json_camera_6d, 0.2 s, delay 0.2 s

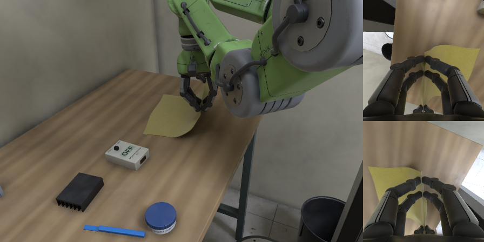R 82 -141 900, 15 85 51, 97 -4 -22, 0, tips 18 -10 146, 18 3 147, -18 6 148, -18 -10 148. L 53 -47 754, 15 85 51, -97 4 23, 0, tips 18 9 147, 18 -6 148, -18 -6 148, -18 10 147. Camera 462, -3 -84 -54
{"right": {"position": [0.082, -0.141, 0.900], "rotation": [0.167, -0.532, 0.830, 0.975, -0.038, -0.220], "gripper": 0.000, "thumb": [0.018, -0.010, 0.146], "index": [0.018, 0.003, 0.147], "middle": [-0.018, 0.006, 0.148], "ring": [-0.018, -0.010, 0.148]}, "left": {"position": [0.053, -0.047, 0.754], "rotation": [-0.171, 0.533, -0.829, -0.974, 0.038, 0.225], "gripper": 0.000, "thumb": [0.018, 0.009, 0.147], "index": [0.018, -0.006, 0.148], "middle": [-0.018, -0.006, 0.148], "ring": [-0.018, 0.010, 0.147]}}

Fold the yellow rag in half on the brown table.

{"right": {"position": [0.066, -0.141, 0.903], "rotation": [0.166, -0.535, 0.828, 0.973, -0.048, -0.227], "gripper": 0.000, "thumb": [0.018, 0.013, 0.133], "index": [0.018, -0.030, 0.123], "middle": [-0.018, -0.031, 0.122], "ring": [-0.018, 0.027, 0.124]}, "left": {"position": [0.037, -0.046, 0.757], "rotation": [-0.171, 0.537, -0.826, -0.972, 0.048, 0.232], "gripper": 0.000, "thumb": [0.018, -0.017, 0.133], "index": [0.018, 0.029, 0.124], "middle": [-0.018, 0.031, 0.123], "ring": [-0.018, -0.026, 0.125]}}
